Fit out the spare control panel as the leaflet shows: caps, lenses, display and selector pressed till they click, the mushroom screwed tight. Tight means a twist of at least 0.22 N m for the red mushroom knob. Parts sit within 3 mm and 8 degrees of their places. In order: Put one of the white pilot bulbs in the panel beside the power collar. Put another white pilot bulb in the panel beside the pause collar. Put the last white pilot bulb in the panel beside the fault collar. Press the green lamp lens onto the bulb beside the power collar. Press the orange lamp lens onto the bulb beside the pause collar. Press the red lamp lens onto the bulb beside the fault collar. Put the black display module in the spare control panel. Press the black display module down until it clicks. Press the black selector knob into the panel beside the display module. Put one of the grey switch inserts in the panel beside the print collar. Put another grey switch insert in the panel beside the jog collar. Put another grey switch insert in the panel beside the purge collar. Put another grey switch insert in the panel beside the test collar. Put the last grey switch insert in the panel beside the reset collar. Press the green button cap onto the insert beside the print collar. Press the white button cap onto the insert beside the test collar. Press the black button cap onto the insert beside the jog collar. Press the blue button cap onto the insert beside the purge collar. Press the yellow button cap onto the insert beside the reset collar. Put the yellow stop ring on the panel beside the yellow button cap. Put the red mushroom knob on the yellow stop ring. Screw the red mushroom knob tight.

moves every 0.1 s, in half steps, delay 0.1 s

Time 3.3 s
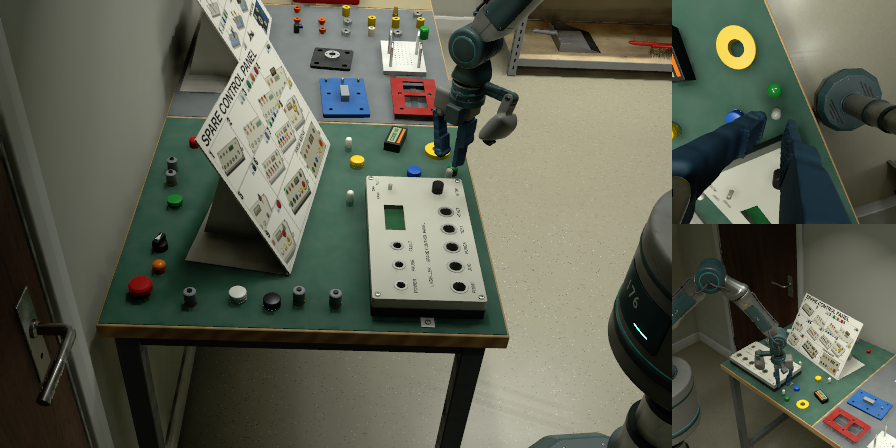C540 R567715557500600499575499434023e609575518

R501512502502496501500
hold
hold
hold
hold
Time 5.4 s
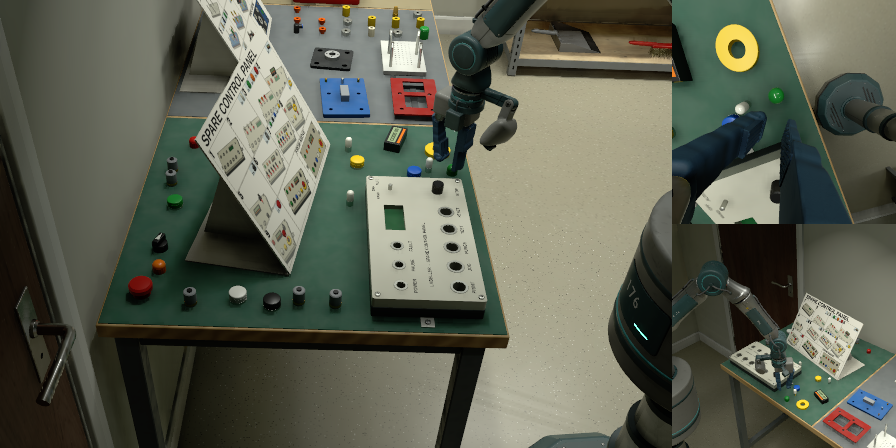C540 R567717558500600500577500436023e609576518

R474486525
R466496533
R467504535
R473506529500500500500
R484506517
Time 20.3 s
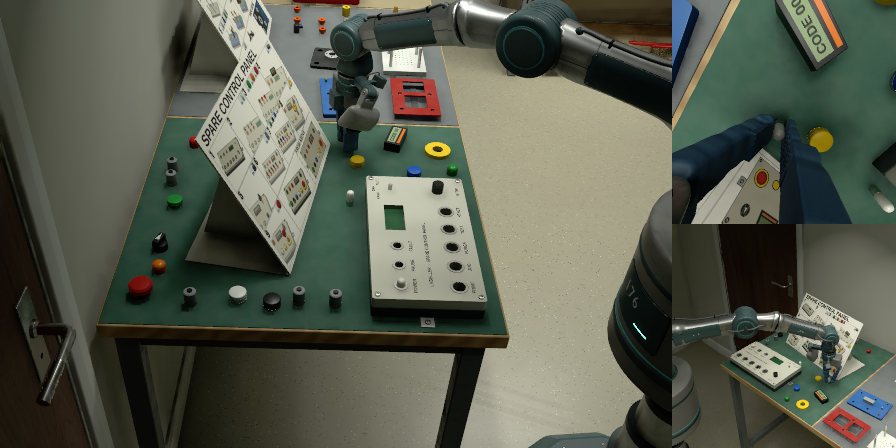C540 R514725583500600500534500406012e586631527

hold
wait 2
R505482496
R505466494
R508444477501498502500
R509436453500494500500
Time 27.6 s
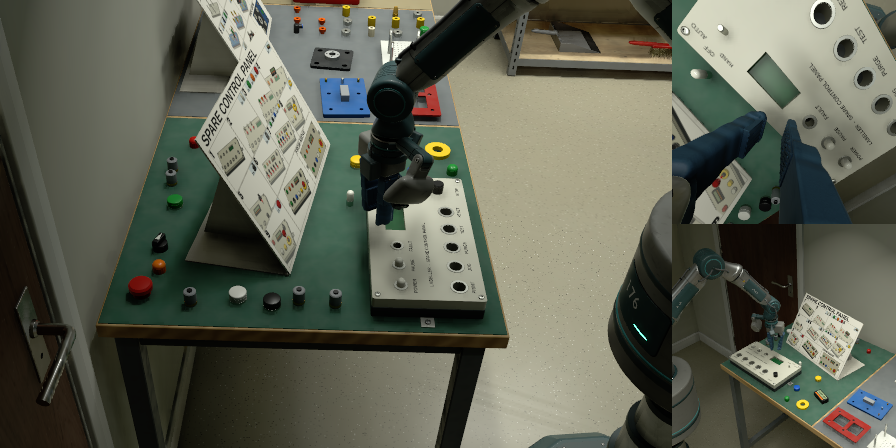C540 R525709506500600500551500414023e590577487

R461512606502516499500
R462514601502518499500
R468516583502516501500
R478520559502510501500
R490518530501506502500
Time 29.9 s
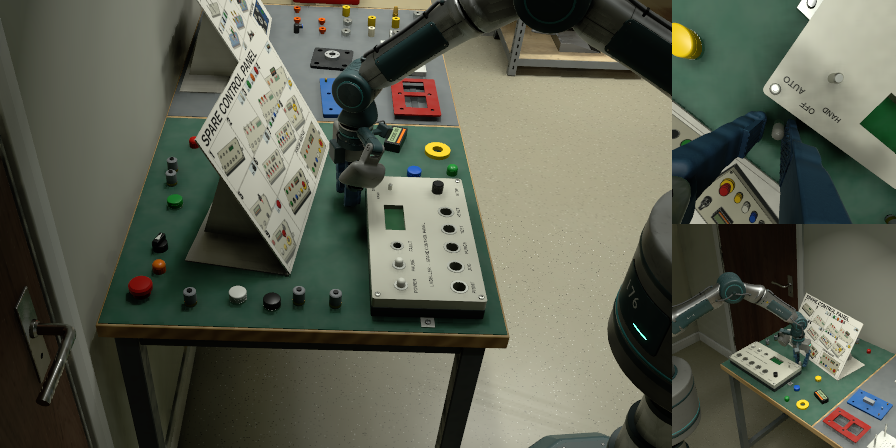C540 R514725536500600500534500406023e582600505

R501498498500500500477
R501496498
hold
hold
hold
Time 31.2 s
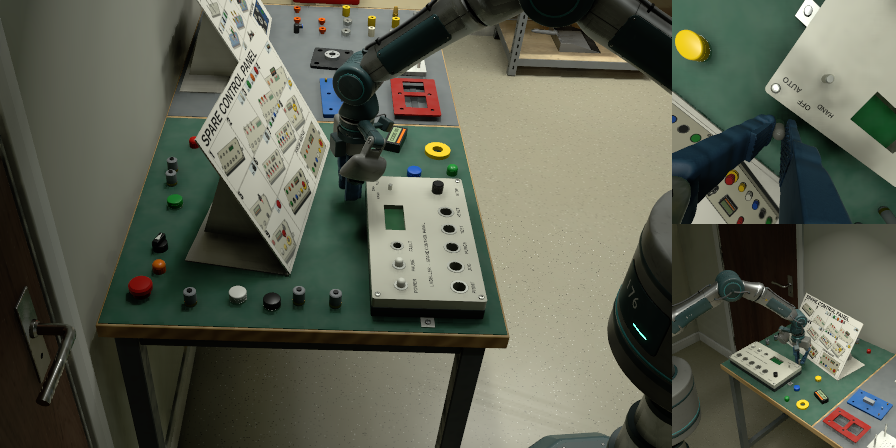C540 R514718536500600500534500406012e584594503

R533444436
R543468414
R545484407
R548494404
R548496404
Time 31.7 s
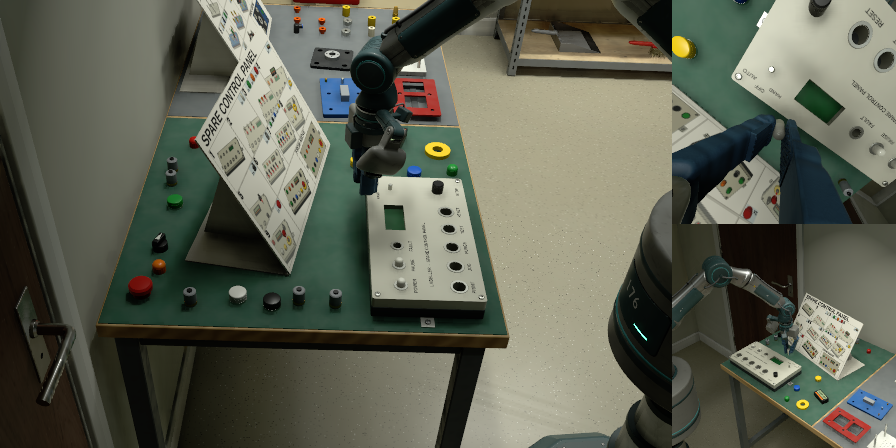C540 R522708518500600500534501406012e591579492

R548496402
R547498405
R539504421
R529510445
R517514472
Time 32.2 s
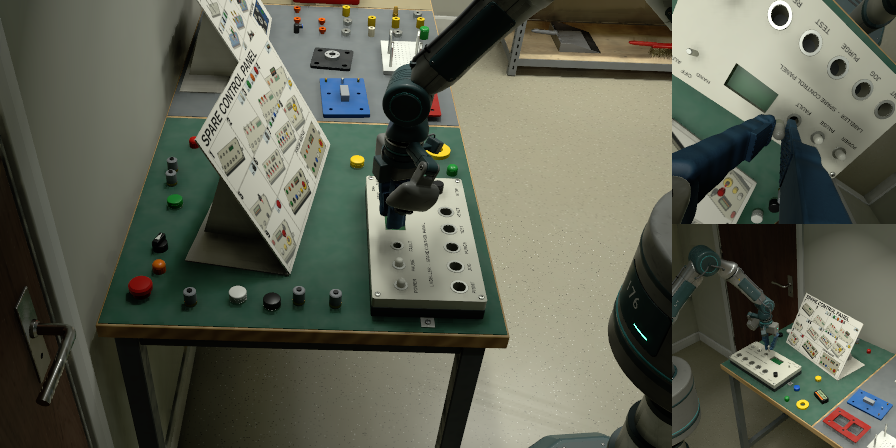C540 R533709496500600500534500406012e594572482

R507514488
R501510498
hold
hold
hold
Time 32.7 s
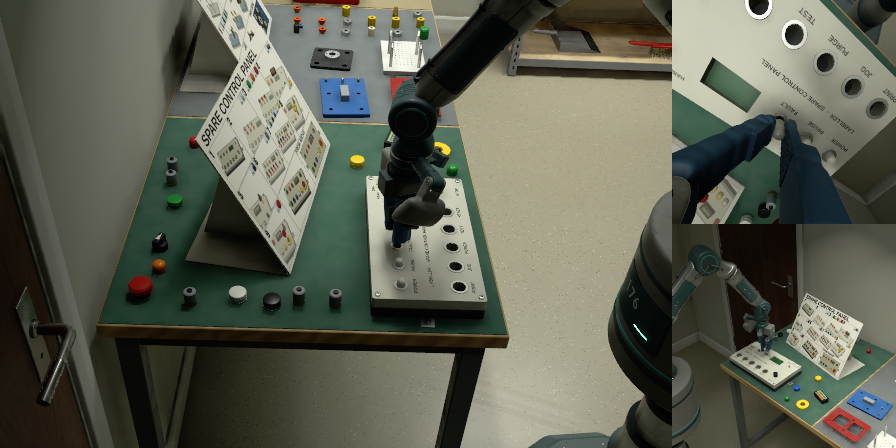C540 R534711494500600500534500406012e593573481

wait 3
R504498499
R504504499
R502508499
R501510498
R501510498
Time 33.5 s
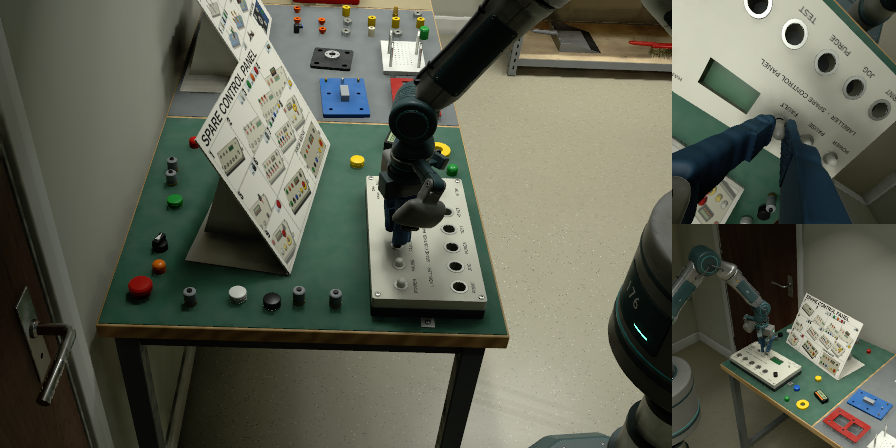C540 R534713494500600500534500406012e592573481

R503510497
R504510499
R502508499
R502508499
hold
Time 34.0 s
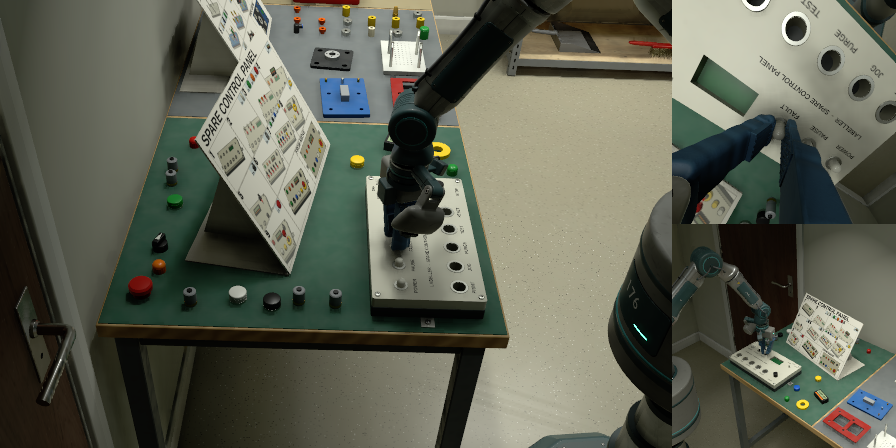C540 R534716494500600500534500406012e591575482

hold
R504498499
hold
R503498497500500500514
R503498497502500499510
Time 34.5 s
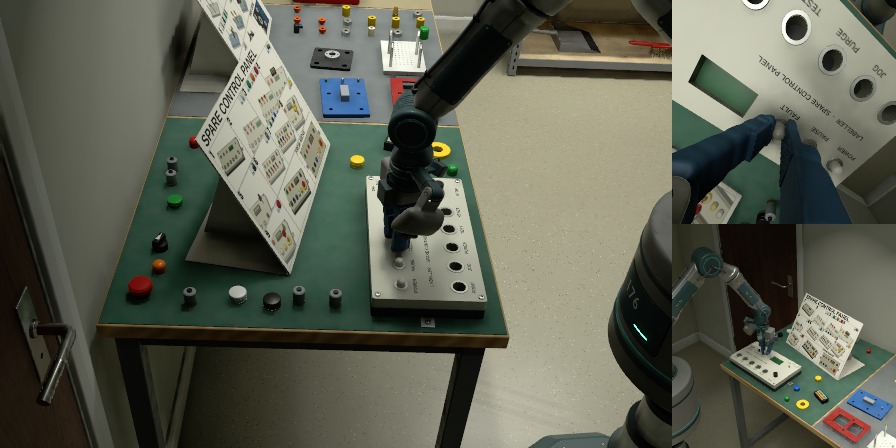C540 R534716494500600500534500406013e591575482

hold
R502498499
hold
hold
hold
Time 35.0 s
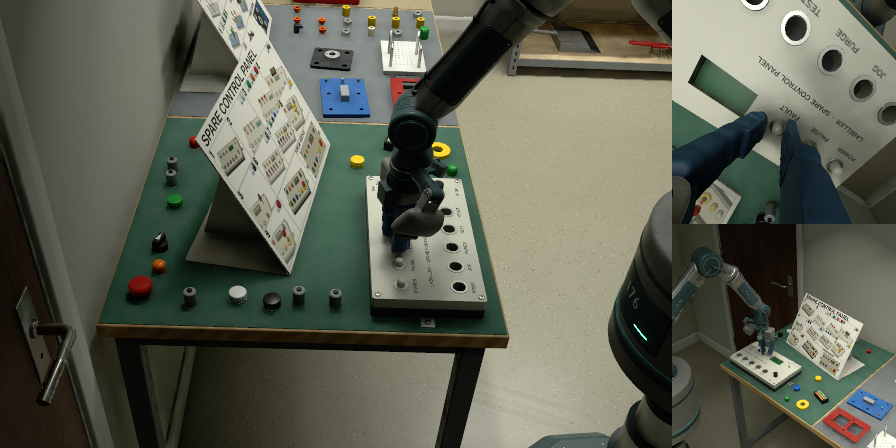C540 R534717494500600501534500406022e590576481

R501490498
R503482495
R503476495
R506472498500500500503
R514462519
R526454544500496500504
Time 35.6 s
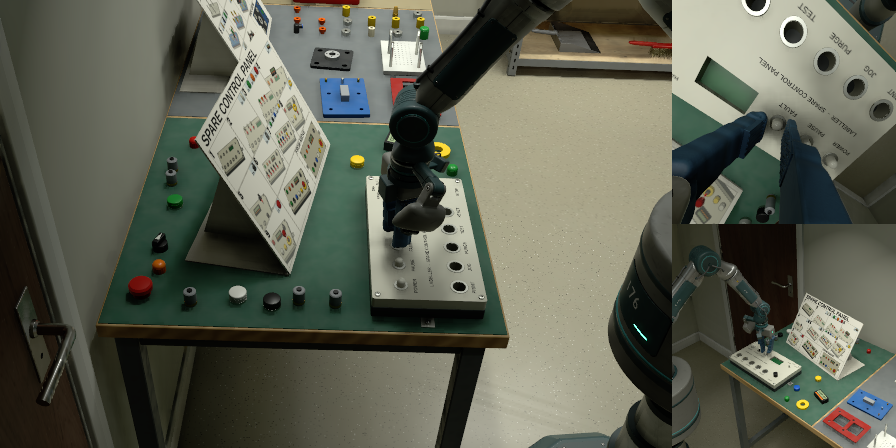C540 R534712494500600501534500406026e594572481

R539464574500494500500
R550482591500494500500
R553496601500494500500
R554498603500494500503
R553496601500494500500
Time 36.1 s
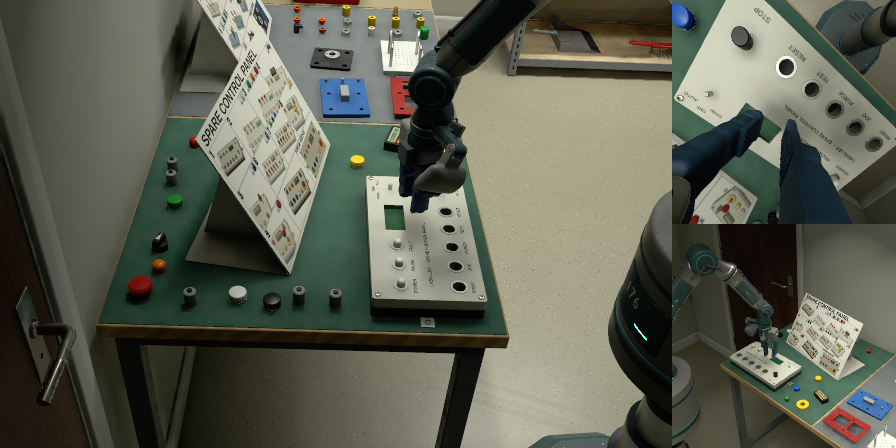C540 R544707512500600500538500408027e600568490

R553494601502494499500
R555494600502494499500
R556498602502494499500
R554502603502494499500
R552508603502494499505
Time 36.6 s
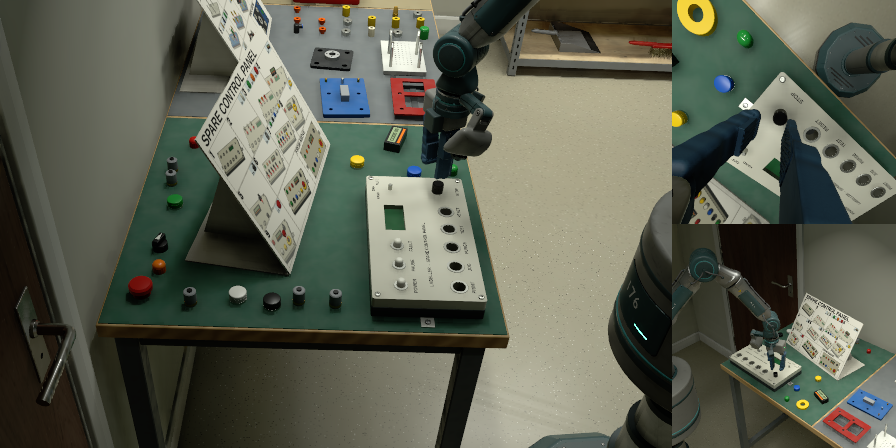C540 R559706540499600499544500410030e609568507

R551514600502494499500
R551522593502494499500
R538532570502494499496
R523540543
R511534516502498499500
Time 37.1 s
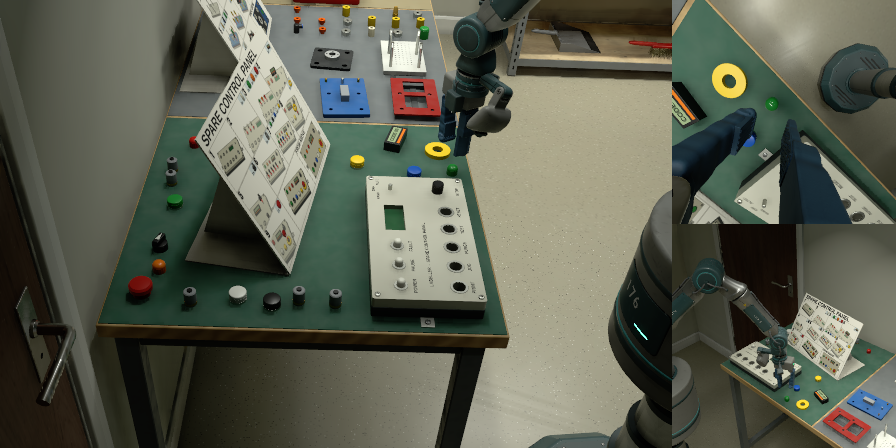C540 R569711562499600499548500412034e613573519

R505522503
R501508498
R501502498
hold
hold
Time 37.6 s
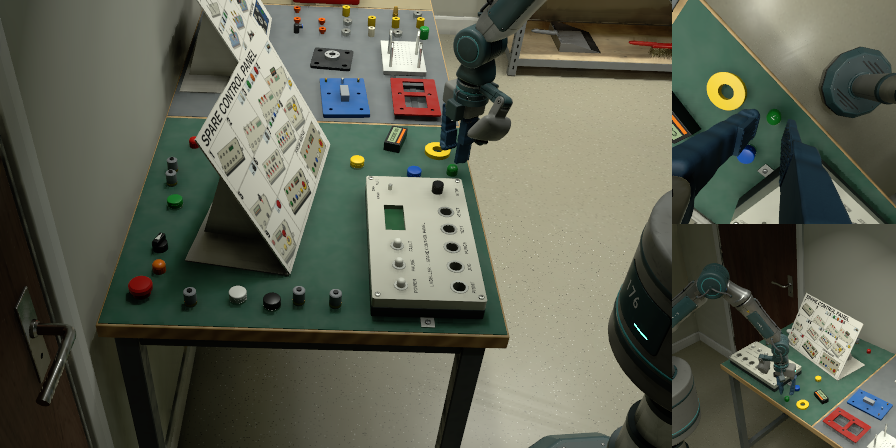C540 R570717564500600500549500413031e611577522

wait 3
R502512499
R500528500
R500538500
R499536498
R502526499
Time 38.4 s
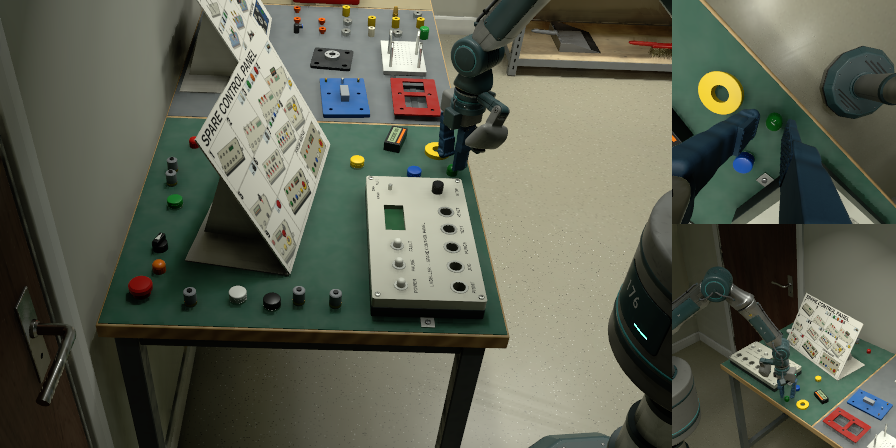C540 R570723564500600500549500413031e609580524

R502520499
R501510502
hold
hold
R502498499
R502498499500500500468
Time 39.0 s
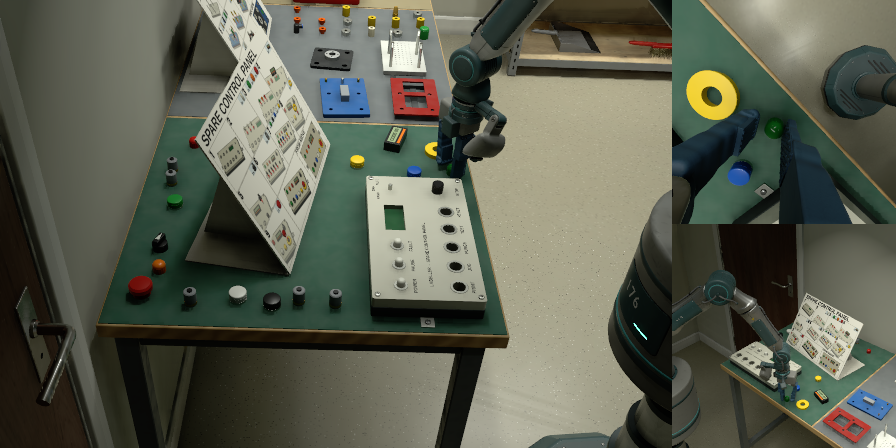C540 R570727565500600500549500413031e607584525

hold
hold
hold
hold
hold
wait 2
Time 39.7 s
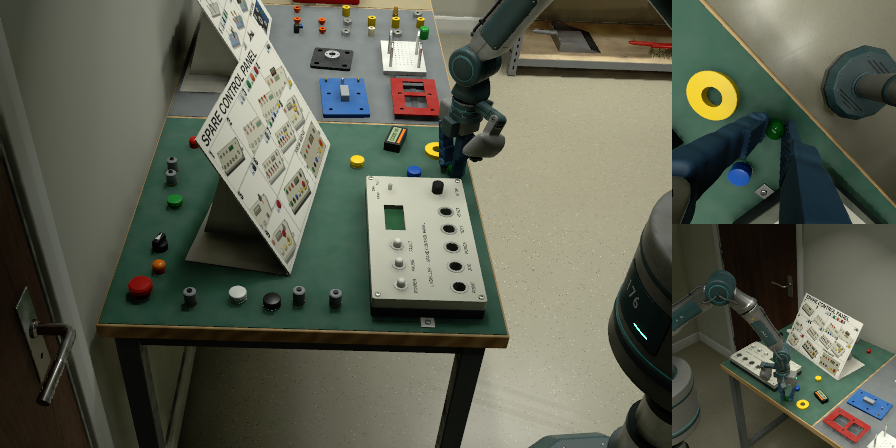C540 R570727565500600500549500413021e607584525

R501484498
R501466496
R496442480500496500500
R490426461500494500500
R480424435500492500500
R475432416500490500500
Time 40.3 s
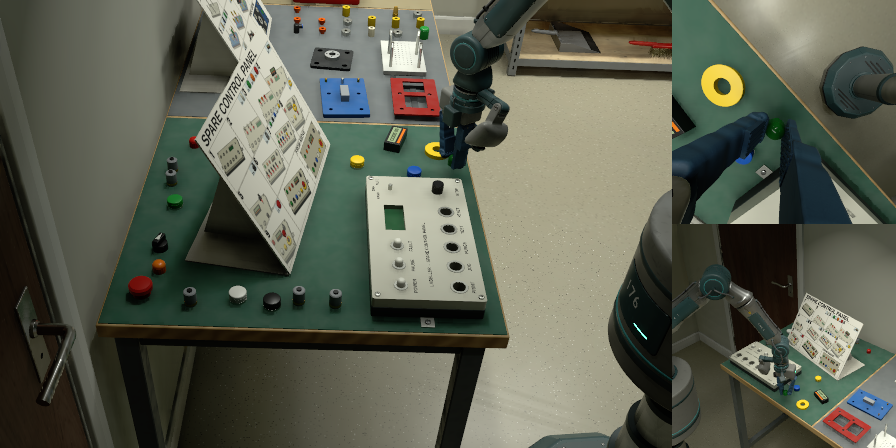C540 R568718561500600500551500414021e610577520

R469444403500488500500
R468452399500486500500
R466462395498486499500
R466474393498488499500
R463488390498488501500
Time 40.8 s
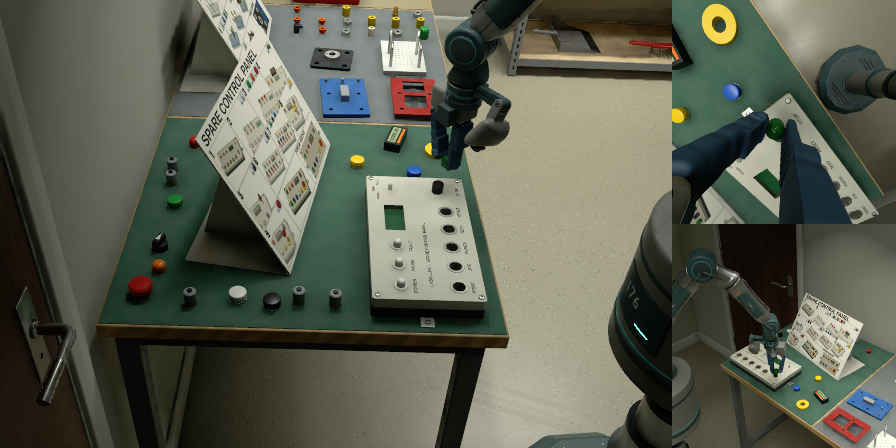C540 R560704538500600501559501420021e610565503

R465500389498488501500
R465510389498488501500
R465516389498488501500
R465520389498488501500
R465516389498488501500
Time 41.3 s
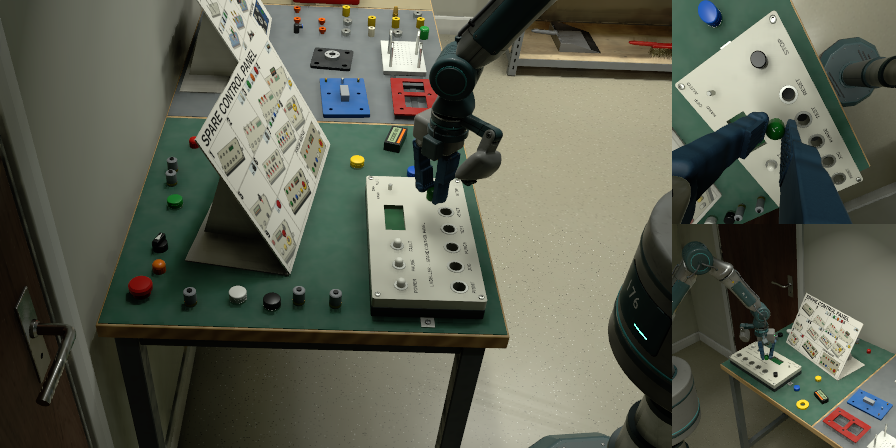C540 R550705508501600501568500427021e603565487

R463510390499488502500
R463504390499488502500
R463498390498488501500
R465496391498490501500
R470498409
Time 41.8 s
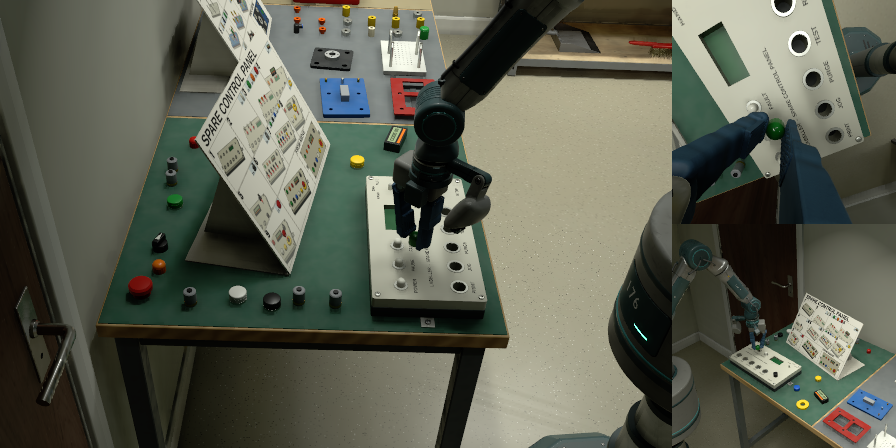C540 R541707484500600501575500433021e598567475

R480504433
R489510464
R495512485
R499508498
hold
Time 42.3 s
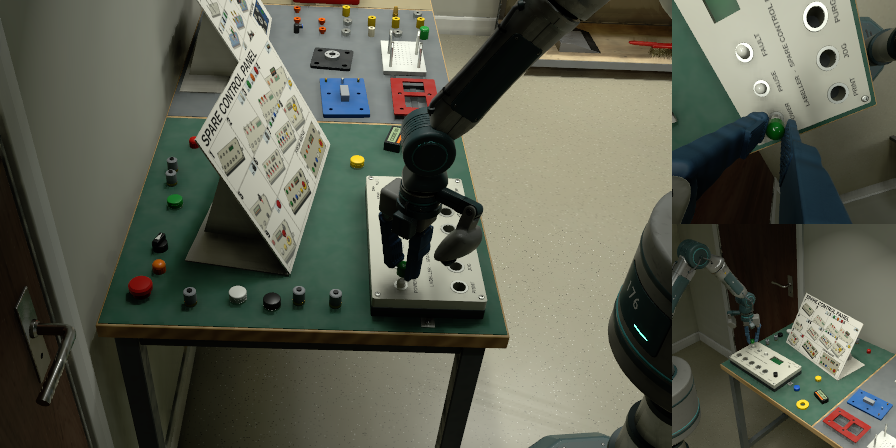C540 R535710469500600500576500435021e594570467

hold
R502498499
hold
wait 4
R502500499
R500504500
